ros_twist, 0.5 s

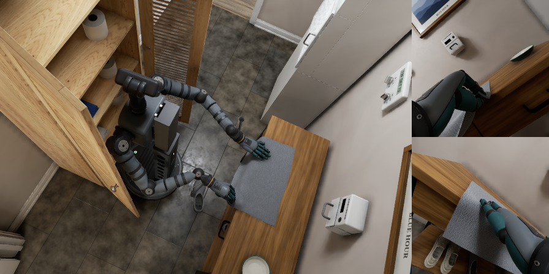R -559 -197 772, -32 0 -95, -95 1 32, 29, tips 56 104 74, 26 143 97, 4 154 102, -18 145 97, -40 123 86. L -541 151 842, -71 10 -70, 69 -10 -72, 0, tips 11 -39 124, 20 -52 126, 4 -55 128, -12 -47 122, -27 -49 109. Camera -346 549 2402, 4 -39 -92, -91 -39 13

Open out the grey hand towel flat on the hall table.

right_twist: {linear: {x: -0.003, y: -0.003, z: -0.007}, angular: {x: 0.00, y: 0.00, z: 0.00}}
right_gripper: {position: 0.029}
right_thumb: {thumb_x: 0.000, thumb_y: 0.000, thumb_z: 0.000}
right_index: {index_x: 0.000, index_y: 0.000, index_z: 0.000}
right_middle: {middle_x: 0.000, middle_y: 0.000, middle_z: 0.000}
right_ring: {ring_x: 0.000, ring_y: 0.000, ring_z: 0.000}
right_little: {little_x: 0.000, little_y: 0.000, little_z: 0.000}
left_twist: {linear: {x: 0.000, y: 0.000, z: -0.001}, angular: {x: 0.00, y: 0.00, z: -0.02}}
left_gripper: {position: 0.000}
left_thumb: {thumb_x: 0.000, thumb_y: 0.000, thumb_z: 0.000}
left_index: {index_x: 0.000, index_y: 0.000, index_z: 0.000}
left_middle: {middle_x: 0.000, middle_y: 0.000, middle_z: 0.000}
left_ring: {ring_x: 0.000, ring_y: 0.000, ring_z: 0.000}
left_little: {little_x: 0.000, little_y: 0.000, little_z: 0.000}
